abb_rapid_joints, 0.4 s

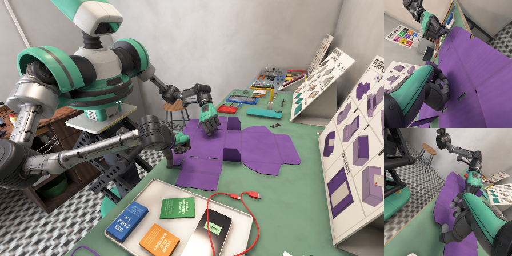R joints 46 53 -38 100 102 -79 -65, 452 -170 24, 0 13 -99, -9 99 13, 29, tips 16 16 107, 16 77 108, 6 43 74, -10 40 66, -21 39 60. L joints 32 27 -30 106 58 -61 -53, 526 42 -3, 42 -12 -90, -14 97 -20, 0, tips 15 -46 102, 19 -56 104, 6 -43 70, -10 -40 62, -21 -40 56. Torso joints 230. Base. Camera 696 -570 395, -35 80 -49, 93 36 -8
T_ROB_R: MoveAbsJ [45.8,53.0,-38.4,100.2,102.3,-78.9,-64.7], vmax, fine, tool0;
T_ROB_R: g_MoveTo 29.1;
T_ROB_R: Set_thumb [16.0,16.2,107.1];
T_ROB_R: Set_index [15.9,77.3,107.9];
T_ROB_R: Set_middle [6.0,43.3,74.2];
T_ROB_R: Set_ring [-9.6,40.1,65.8];
T_ROB_R: Set_little [-20.7,39.1,59.5];
T_ROB_L: MoveAbsJ [31.8,27.5,-30.2,105.8,57.6,-61.3,-52.9], vmax, fine, tool0;
T_ROB_L: g_MoveTo 0.0;
T_ROB_L: Set_thumb [15.2,-45.6,101.7];
T_ROB_L: Set_index [19.1,-56.1,104.0];
T_ROB_L: Set_middle [6.2,-43.4,70.1];
T_ROB_L: Set_ring [-9.7,-40.0,62.2];
T_ROB_L: Set_little [-20.9,-40.1,56.0];
Set_torso [230.3];
Set_base [0.0,0.0,0.0];

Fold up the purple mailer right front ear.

T_ROB_R: MoveAbsJ [45.8,50.8,-39.7,98.9,100.9,-78.6,-64.6], vmax, fine, tool0;
T_ROB_R: g_MoveTo 29.4;
T_ROB_R: Set_thumb [15.7,15.6,107.1];
T_ROB_R: Set_middle [6.0,43.3,74.6];
T_ROB_R: Set_ring [-9.7,40.1,66.2];
T_ROB_R: Set_little [-21.2,38.9,59.3];
T_ROB_L: MoveAbsJ [30.9,27.3,-30.7,104.6,57.6,-60.4,-54.0], vmax, fine, tool0;
T_ROB_L: Set_thumb [19.8,-57.2,95.4];
T_ROB_L: Set_index [21.8,-42.8,97.9];
T_ROB_L: Set_middle [6.3,-43.4,65.1];
T_ROB_L: Set_ring [-9.7,-40.1,58.7];
T_ROB_L: Set_little [-21.1,-40.6,52.8];
Set_base [-0.1,0.1,0.0];
